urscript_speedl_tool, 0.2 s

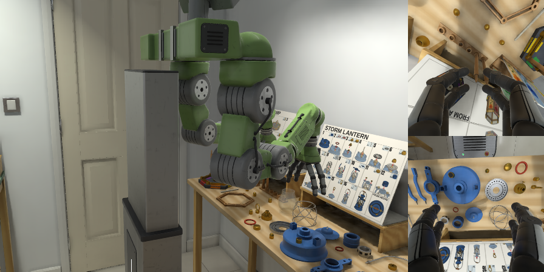R 374 416 1174, 0 100 0, -39 0 92, 126, tips 18 -74 147, 18 74 147, -18 74 147, -18 -74 147. L 328 457 1655, 13 97 22, -86 0 50, 24, tips 18 20 146, 18 -20 147, -18 -20 147, -18 20 146. Base. Camera 1431, 0 20 98, 100 -2 0

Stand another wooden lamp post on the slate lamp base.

speedl(in_tool([0.000, 0.000, 0.000, 0.00, 0.00, 0.00]), a=5) # right
rq_move(0) # right
set_thumb([0.000, 0.000, 0.000]) # right
set_index([0.000, 0.000, 0.000]) # right
set_middle([0.000, 0.000, 0.000]) # right
set_ring([0.000, 0.000, 0.000]) # right
speedl(in_tool([0.011, 0.002, 0.047, 0.00, 0.00, 0.00]), a=5) # left
rq_move(207) # left
set_thumb([0.000, 0.000, 0.000]) # left
set_index([0.000, 0.000, 0.000]) # left
set_middle([0.000, 0.000, 0.000]) # left
set_ring([0.000, 0.000, 0.000]) # left
set_base([0.000, 0.000, 0.00])
